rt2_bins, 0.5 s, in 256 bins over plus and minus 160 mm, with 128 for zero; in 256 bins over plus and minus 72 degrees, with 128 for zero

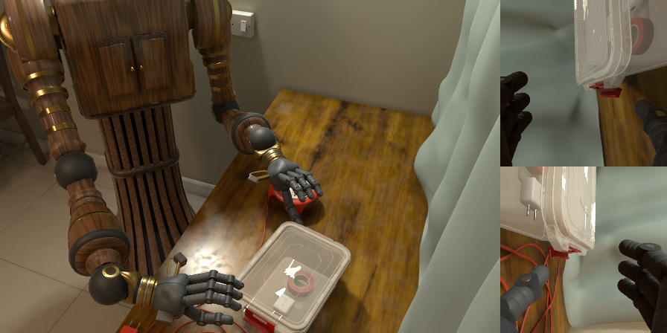R 774 13 118, 46 86 -20, 10 18 98, 71, tips 0 -45 145, 23 44 146, 0 44 146, -23 44 146. L 604 273 129, 97 3 -22, -22 -2 -97, 109, tips 0 63 145, 23 -63 147, 0 -63 147, -23 -63 147. Camera 1213 -138 852, -71 31 -63, 40 92 0

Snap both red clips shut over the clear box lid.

0 132 134 112 132 126 128 110 128 128 128 128 128 128 128 128 128 128 128 128 135 130 112 129 122 142 67 128 124 128 128 133 128 128 133 128 128 133 128
